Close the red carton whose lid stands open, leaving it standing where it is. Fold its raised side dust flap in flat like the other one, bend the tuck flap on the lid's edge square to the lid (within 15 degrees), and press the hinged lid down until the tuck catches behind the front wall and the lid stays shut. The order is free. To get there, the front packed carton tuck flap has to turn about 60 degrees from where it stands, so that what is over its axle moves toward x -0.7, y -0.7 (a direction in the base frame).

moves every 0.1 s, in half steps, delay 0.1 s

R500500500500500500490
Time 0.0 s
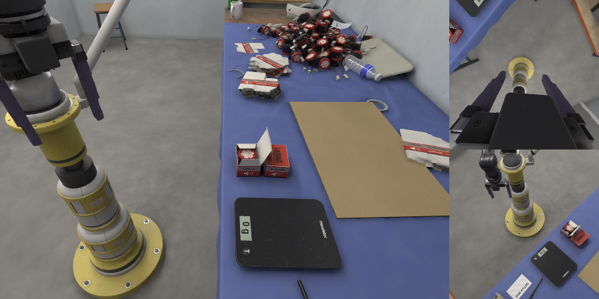C543 R440560325500600500429500430080e393474376

R517504508500504500500
R547510518500510498500
R574518529500516498500
R593524537502520498500
R603528539502522496500
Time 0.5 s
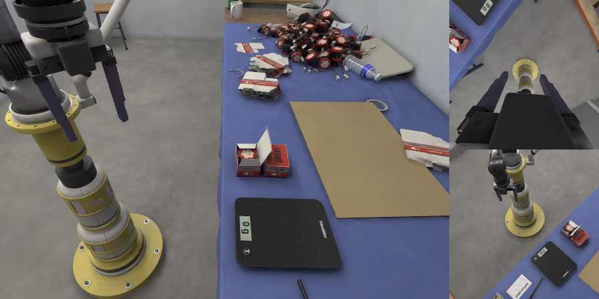C543 R452563330501600500423500436070e397475375

R605530540502524496500
R603530541500524496500
R603532541501522494500
R601536539503522494500
R601538537502522496500
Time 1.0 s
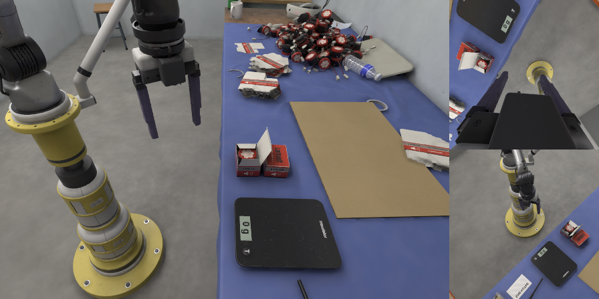C543 R480571341504600501411504455070e415482373

R601540537502522496500
R599544539500522496500
R595550539501522494500
R593554537503522494500
R591562532502524496500
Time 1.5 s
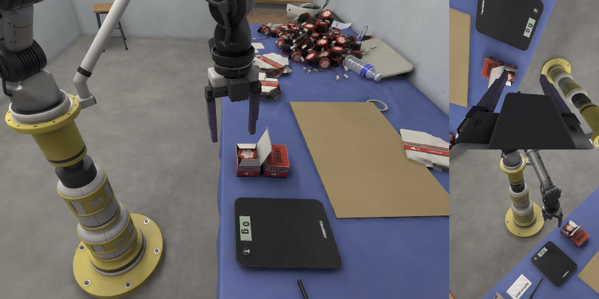C543 R507584352507600501404507475070e436495373

R585570532500524496500
R574582529500520496500
R560590522501520494500
R541584514500516496500
R520566506500508498500
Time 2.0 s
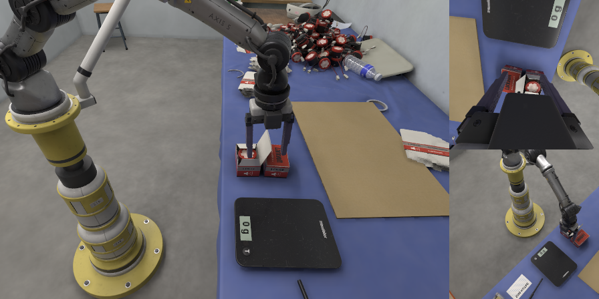C543 R527605359510600500401509495070e454515375

R508540503
R502516500
hold
hold
R498500502
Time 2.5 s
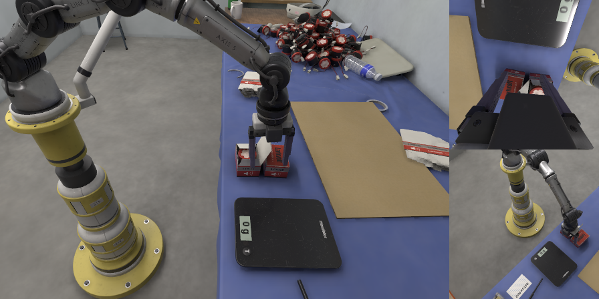C543 R529613360510599500401510497070e457522375

R497500514
R496504526
R497510528
R498516524
R498518518
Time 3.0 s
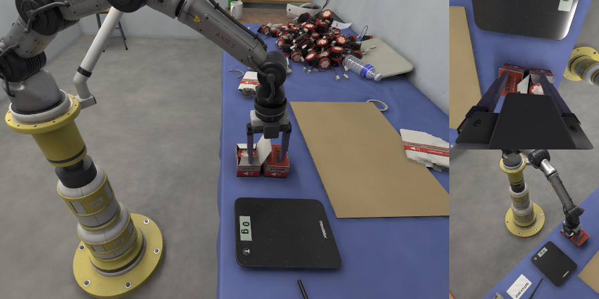C543 R528614365510599500401510497070e457521377

R499518510
R500514504
R500504502
R502486502
R507464507502500502500
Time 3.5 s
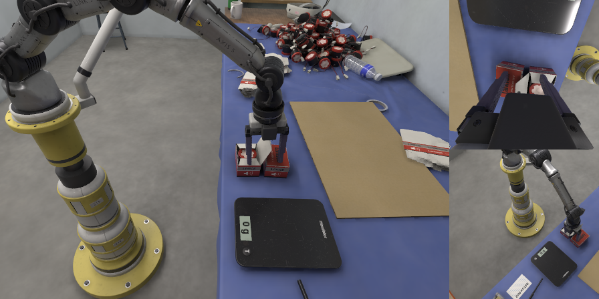C543 R528617367510600500401510497070e458522379

R518440518502500504500
R528428529499500506500
R537434532499500506500
R541452530
R534478521500500504500
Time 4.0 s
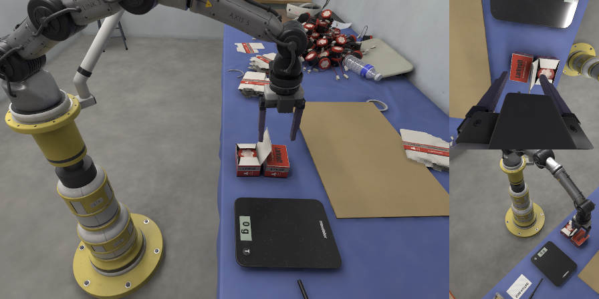C543 R535601373506600500400506497070e460523382

R525500510
R510514503500500502500
R498514502500500502500
R490512501500500502500
R488512501
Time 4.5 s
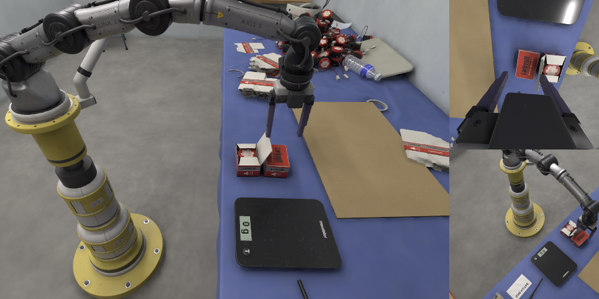C543 R539601376504600500400504497070e464532384

R492512499
R496508500
hold
hold
R506492499500500498500
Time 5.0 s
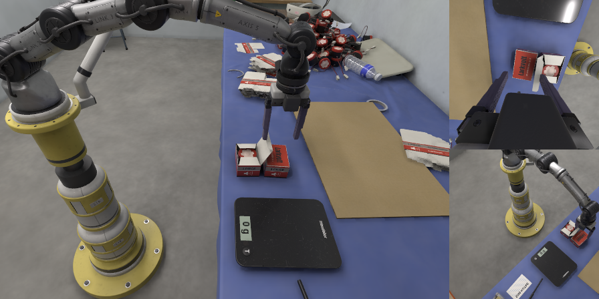C543 R537603376503600500400503497070e463530384

R516486499501500494500
R526492500501500490500
R532504501501500490500
R522518500
R502528500500500502500
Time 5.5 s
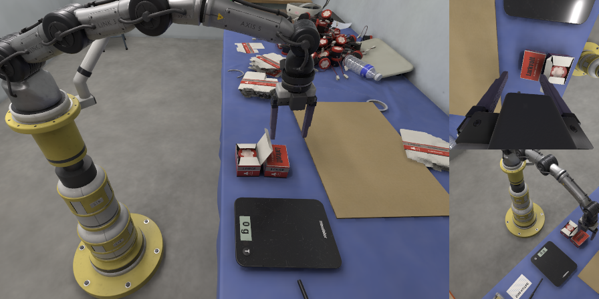C543 R543603376509600501400509497070e464532383

R470528499499500512500
R442526499498500522500
R432526498500500526500
R430530498499500528500
R434528498500500526500
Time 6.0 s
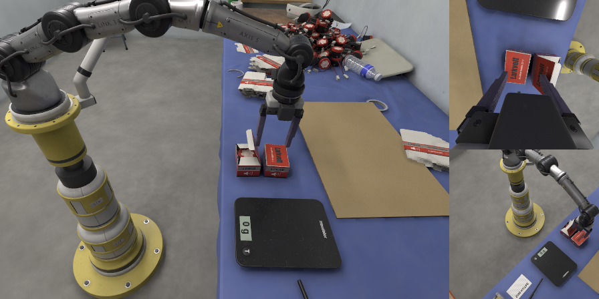C543 R531611375493600500400493497070e464533383

R440522499500500520500
R452516498498500518500
R464508499499500516500
R480504500
hold
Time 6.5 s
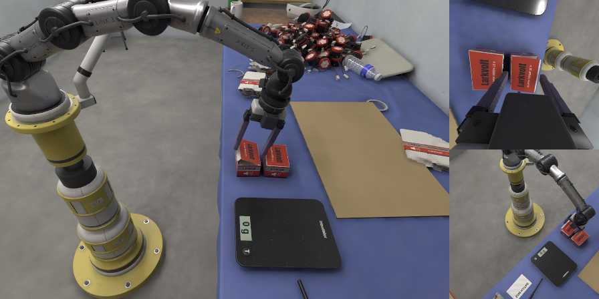C543 R518615375476597499403476497070e464532383

R500500500500500502500
hold
hold
R502506500499500510500
R504514500500500518488
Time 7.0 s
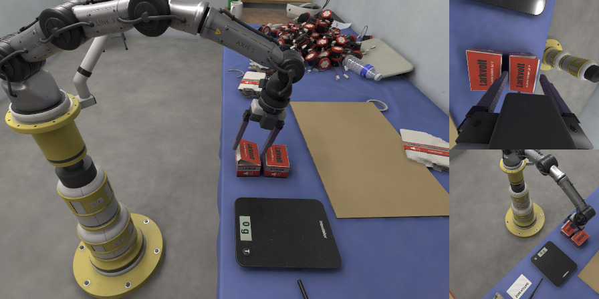C543 R517615375474597499404474497070e464533383

R500512500501500514500
hold
R498502500500500502495
hold
hold
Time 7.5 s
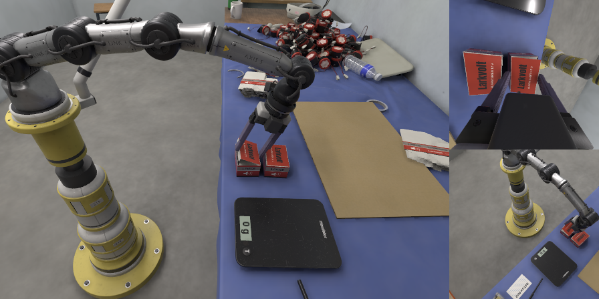C543 R518617375466594499406466497061e468544383

R500504500500500498500
R500506500499500488500
R498510500500500476500
R496512500501500470500
R496512500501500468500
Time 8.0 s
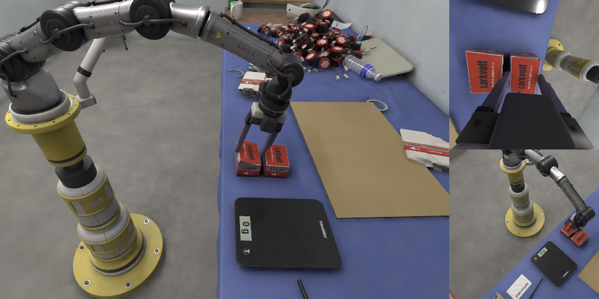C543 R518618375478598499402478497060e464534383

R496508500500500476500
R496506500501500486514
R498504500501500494506
hold
hold
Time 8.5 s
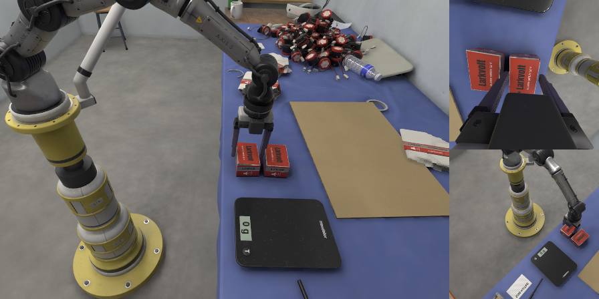C543 R517620375495600500400495497066e457521383

hold
hold
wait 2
R502486500501500494500
R504476500501502488500
R512478501501502484500
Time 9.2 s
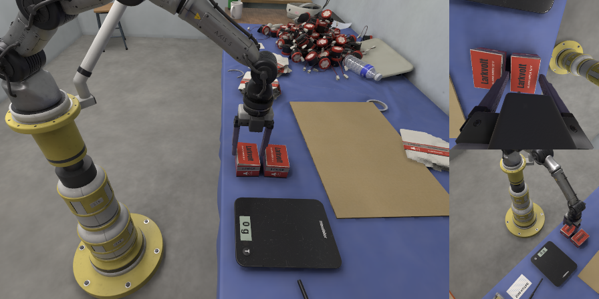C543 R517617375498600500400498497066e457519383

R522488502499500484500
R518502500499500488500
R506514501
R500516500
R500514500
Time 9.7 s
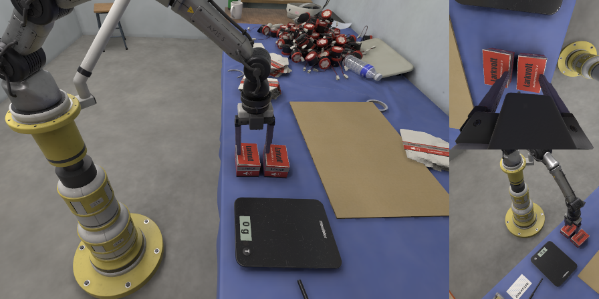C543 R521617375508600500400508498066e454516383

hold
R500506500
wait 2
R500482500500500500514
R500454500500500502500
R502426500499500506500
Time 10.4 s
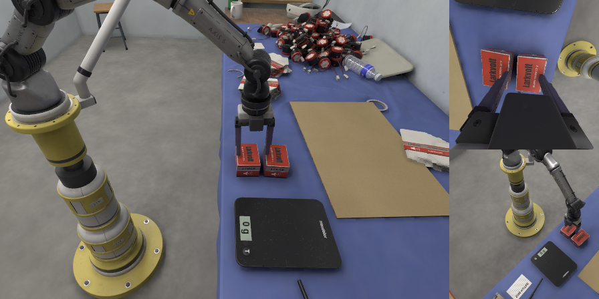C543 R520616375507600500400507498067e454516383

R500416500501498510500
R500424500501500508500
R500446500499500506500
R500472500
hold
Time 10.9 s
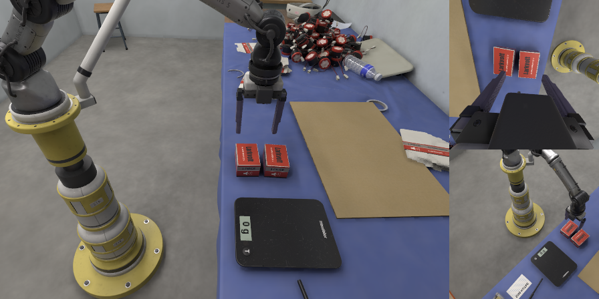C543 R521597375501600500400501497080e452511384

hold
hold
hold
hold
hold
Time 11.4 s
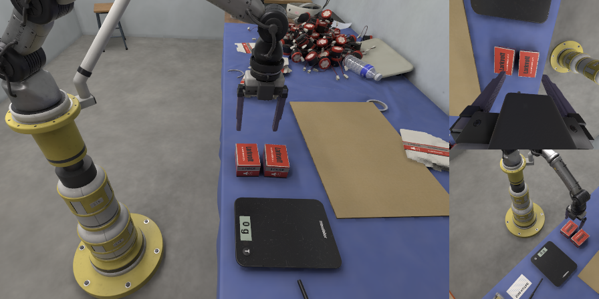C543 R521596375500600500400500497080e452510384

hold
hold
hold
hold
hold
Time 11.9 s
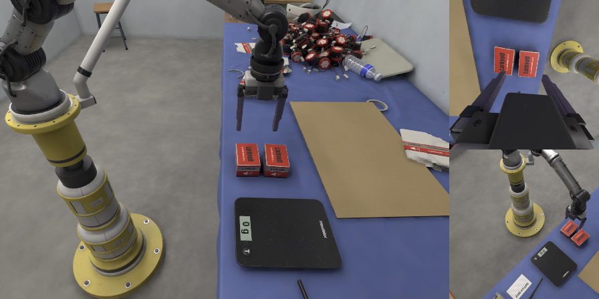C543 R521596375500600500400500497080e452510384

done
